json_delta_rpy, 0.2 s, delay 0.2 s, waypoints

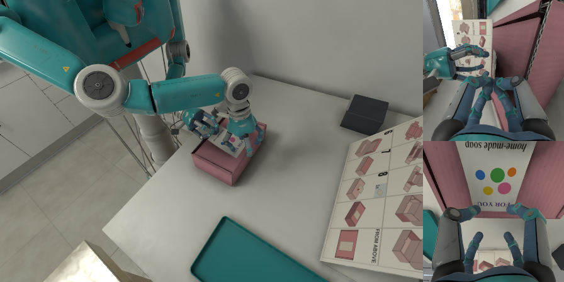R 527 0 107, 14 1 -99, 67 74 10, 61, tips 0 -38 123, 38 0 123, 0 37 123, -37 0 123. L 413 -2 102, 97 1 -26, -16 -75 -65, 0, tips 0 7 119, 6 0 119, 0 -6 119, -7 0 119. Base. Camera 720 -349 605, -45 47 -76, 80 59 -11

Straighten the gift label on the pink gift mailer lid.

{"right": {"position": {"x": -1.6, "y": -1.2, "z": -8.0}, "rotation": {"roll": -0.3, "pitch": -0.1, "yaw": -0.6}, "thumb": {"thumb_x": 0.0, "thumb_y": -0.2, "thumb_z": 0.0}, "index": {"index_x": 0.9, "index_y": 0.0, "index_z": 0.0}, "middle": {"middle_x": 0.0, "middle_y": -0.6, "middle_z": 0.0}, "ring": {"ring_x": 0.7, "ring_y": 0.0, "ring_z": 0.0}}, "left": {"position": {"x": 1.6, "y": 1.2, "z": 0.0}, "rotation": {"roll": 0.0, "pitch": 0.0, "yaw": 0.8}, "thumb": {"thumb_x": 0.0, "thumb_y": -15.6, "thumb_z": -11.8}, "index": {"index_x": -25.0, "index_y": 0.0, "index_z": -21.0}, "middle": {"middle_x": 0.0, "middle_y": 26.0, "middle_z": -22.1}, "ring": {"ring_x": 26.0, "ring_y": 0.0, "ring_z": -22.1}}, "base": {"forward": 0.3, "left": 0.0, "turn_left": 0.0}}
